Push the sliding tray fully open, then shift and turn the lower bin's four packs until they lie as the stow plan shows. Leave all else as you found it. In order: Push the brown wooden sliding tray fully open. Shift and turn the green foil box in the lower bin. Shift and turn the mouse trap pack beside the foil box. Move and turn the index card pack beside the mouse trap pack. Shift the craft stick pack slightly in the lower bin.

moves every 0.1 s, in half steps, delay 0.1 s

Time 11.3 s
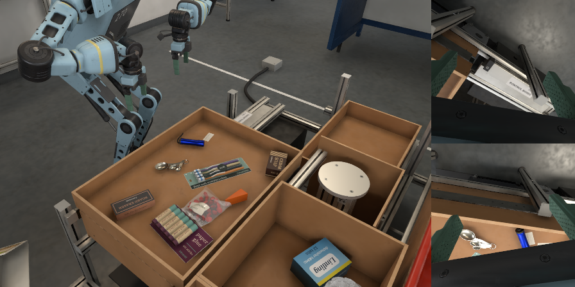C539 R429683543500600499526501597110e369618496 L467679610501600500526500597110e491628682

hold
B503499495
B512498483
B523495467
B532492452
B539490441
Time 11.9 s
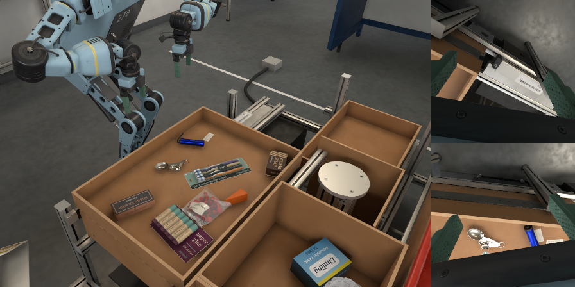C539 R427683535500600499535501594110e364618493 L472679597501600500535500594110e503628667

B544489435
B545488434
B543488436
B538490443
B530492454
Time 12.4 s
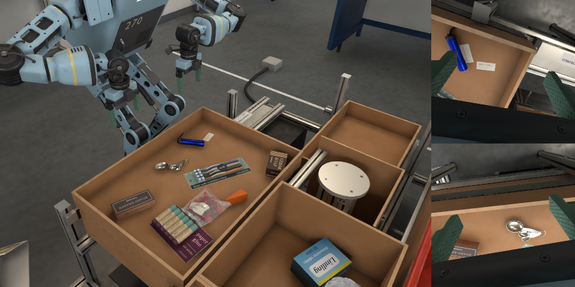C539 R421684513500600499557501582110e349617488 L479679563501600500556500583110e526628624

B520495468
B510498484
hold
hold
hold
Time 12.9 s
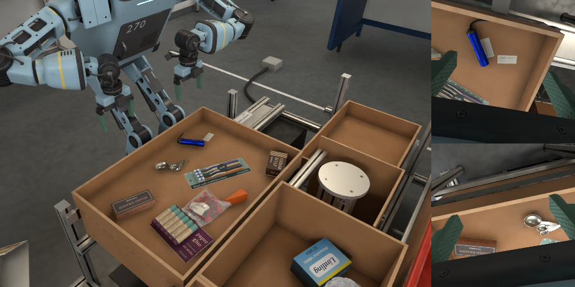C539 R418683508499600499562501579110e345618488 L479679555501600500561500579110e530628612

hold
hold
R500488480500490500500 L515486511
R500474459499480498500 L532472523
R499462442501472497500 L544462531
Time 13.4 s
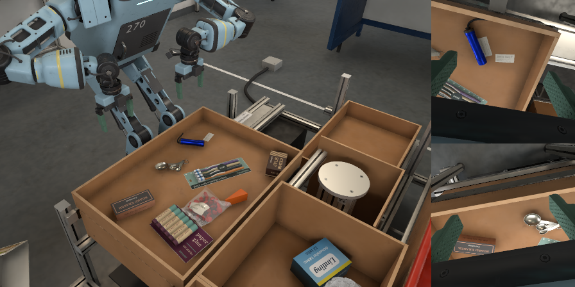C539 R418681504500600499555501583110e344612487 L483676557501600500561500579110e532627615

R500456433501466497500 L548460536
R501454426501462497500 L549458538
R501454426501462497500 L549456538
R499452426499464498500 L551456537
R499452426499464498500 L551456537e528466551
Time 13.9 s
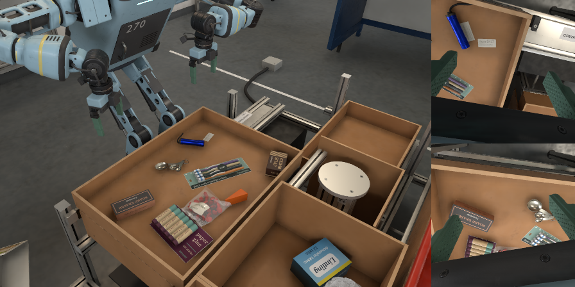C539 R418668483502600500524499597110e342592486 L496664567501600500561500579110e541620629

R501454426501464497500 L550458535
R499454426501464497500 L550458535
R499454426499462498500 L549458538e523450553
R499454426499462498500 L549456538e522442556
R499454426498464496500 L550456535e515458555
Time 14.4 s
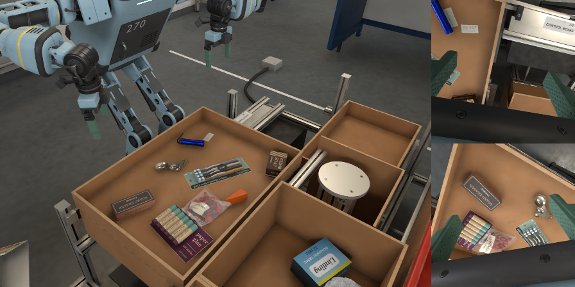C539 R417654463504600502489498599110e343592486 L510652578501600500561500579110e548608644

R498454425498464496500 L550456535
R498454425499464498500 L551456537500500500500
R497456427499464498500 L550458535
R499456426497464499500 L550458535
R499454426497464499500 L551456537
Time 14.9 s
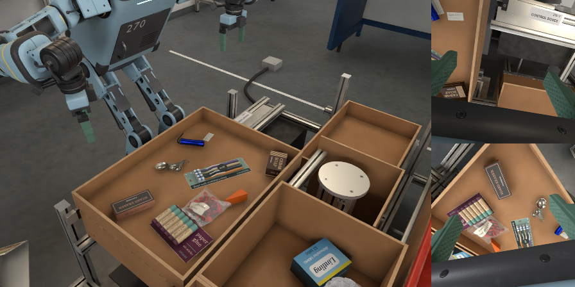C539 R417641442506600504456499590110e353610481 L524640588501600500561500579110e549601659

R500456428497464499500 L548458536e498472546
R501458430497466499500e562490476 L545460533e499460548
R502460434497468499500e553462475 L544462531e497464545
R502460434497468499500e548452480 L544462531500500500500
R500462439497472499500e547450482 L541466530
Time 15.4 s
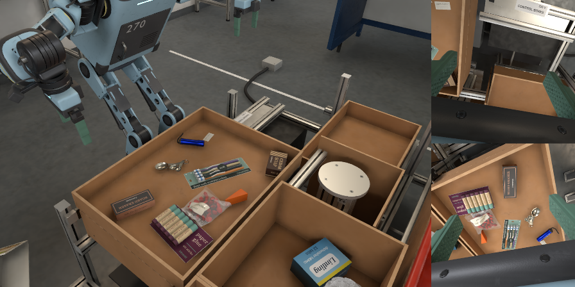C539 R417630424506600507429499571110e369605475 L537629597501600500561500579110e548593671

R500470450497478499500e540456487 L535470526
R500480465497484499500e529468492 L525478518
R500492485e514488496
R500498496
hold
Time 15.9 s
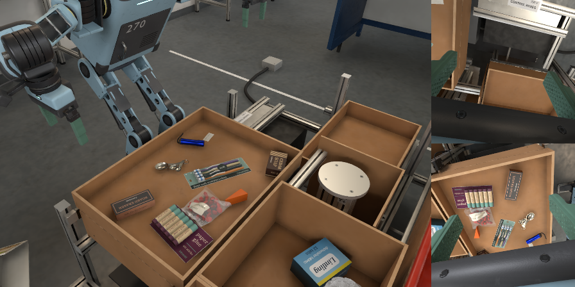C539 R417625416506600507421500561110e376599473 L542624601501600500561500579110e547591675

L500500500
R500502500 L500502500
R500508500e500508500 L500508500e502516499
R500516500e499516498 L500516500e503532497
R500526500501500502500e499524498 L500524500e504540494
R499532498e499530498 L500532500e504544494
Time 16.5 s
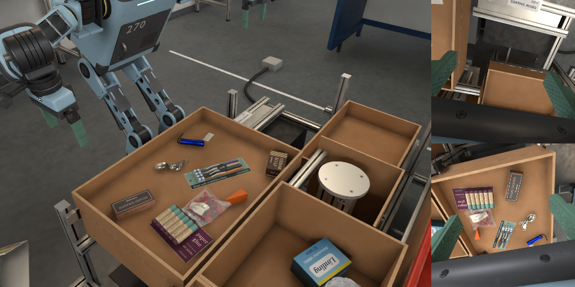C539 R417628416505600507421500562110e376602473 L543627601501600500561500579110e548597674

R500536500e499538498 L500536500e504550494
R500542500e495540498 L500542500e505552496
R500550500e493544499 L500552500501500502500e505556496
R500548500e497546497 L500548500e505556496
R500540500e497540497 L502540499e505548496
